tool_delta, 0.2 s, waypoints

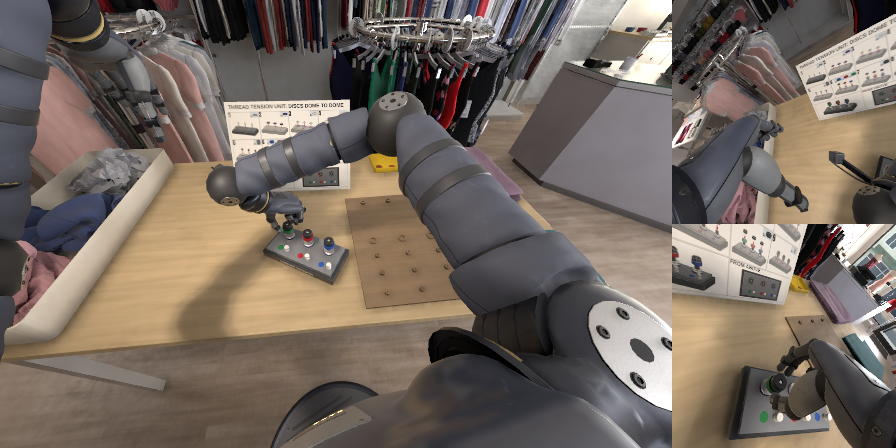R -133 454 413, 0 100 0, 72 0 69, 33, tips 15 22 124, 24 71 126, 6 71 125, -10 41 64, -22 40 57. L -305 165 391, 0 100 0, 47 0 -88, 96, tips 15 12 123, 21 -106 124, 4 -106 125, -13 -107 122, -28 -104 102. Base. Camera 543, 0 74 67, 100 0 0

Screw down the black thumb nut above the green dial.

R500500500500500488499t500500500i500500500m500500500r500500501l500500501 L500500500
